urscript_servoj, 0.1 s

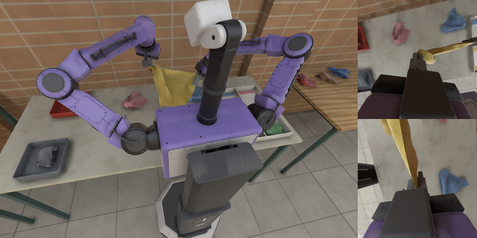R joints 152 36 35 114 -9 -58 -39, 451 -94 1085, 2 47 -88, 100 -5 0, 6. L joints 141 49 80 115 -37 -106 75, 444 143 1240, 45 -8 -89, -38 -92 -12, 2. Torso joints 755. Base. Camera -283 189 1667, 63 -17 -76, -23 -97 3
servoj([2.6482, 0.6260, 0.6141, 1.9830, -0.1534, -1.0107, -0.6795]) # right
rq_move(237) # right
servoj([2.4693, 0.8632, 1.3979, 2.0048, -0.6392, -1.8502, 1.3029]) # left
rq_move(249) # left
set_torso([0.755])
set_base([0.000, 0.000, 0.0000])

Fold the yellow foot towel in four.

servoj([2.7076, 0.6109, 0.5884, 1.9912, -0.1490, -1.0770, -0.6378]) # right
rq_move(243) # right
servoj([2.5056, 0.8614, 1.3364, 2.0350, -0.6219, -1.8377, 1.4629]) # left
rq_move(241) # left
set_base([0.000, 0.000, -0.0002])
